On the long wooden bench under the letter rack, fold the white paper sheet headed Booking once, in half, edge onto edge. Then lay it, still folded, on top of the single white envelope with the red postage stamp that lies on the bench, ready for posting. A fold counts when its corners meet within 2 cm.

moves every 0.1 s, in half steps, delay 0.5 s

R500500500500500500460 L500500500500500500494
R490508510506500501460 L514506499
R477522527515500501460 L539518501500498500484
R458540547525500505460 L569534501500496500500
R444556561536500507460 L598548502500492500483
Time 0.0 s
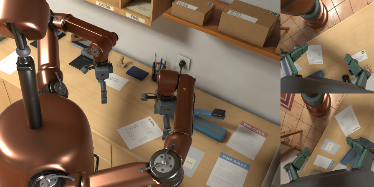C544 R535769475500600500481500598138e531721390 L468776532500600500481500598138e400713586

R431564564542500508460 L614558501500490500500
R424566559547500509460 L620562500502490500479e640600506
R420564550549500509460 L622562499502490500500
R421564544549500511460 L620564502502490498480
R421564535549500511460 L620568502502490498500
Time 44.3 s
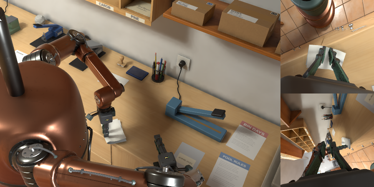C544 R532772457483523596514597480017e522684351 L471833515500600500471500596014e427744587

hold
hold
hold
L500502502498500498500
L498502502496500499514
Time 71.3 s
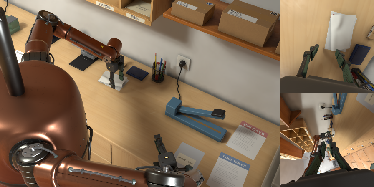C544 R532772457482523596514597480017e522684351 L481820601506600508557490581070e395722593

L491492483
L497498494
hold
hold
hold
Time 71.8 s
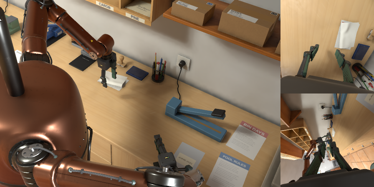C544 R531772457482522596514597480017e522684351 L471806587506599508557490581070e392693592

hold
hold
hold
hold
hold
hold
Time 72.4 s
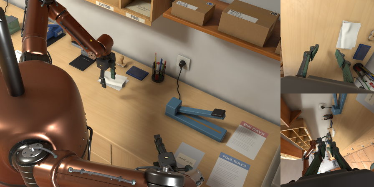C544 R532772457483523596514597480017e522684351 L471805586505600508557491581070e394688591

hold
hold
hold
hold
hold
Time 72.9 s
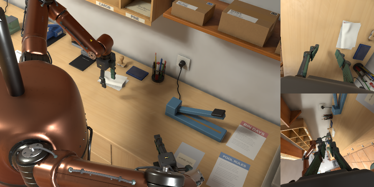C544 R532772457483523596514597480017e522684351 L471805586505600507557491581070e394688591

hold
hold
hold
hold
hold
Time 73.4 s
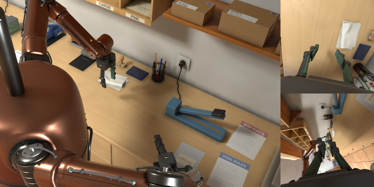C544 R532772457483523596514597480017e522684351 L471805586505600507557491581070e394688591

done
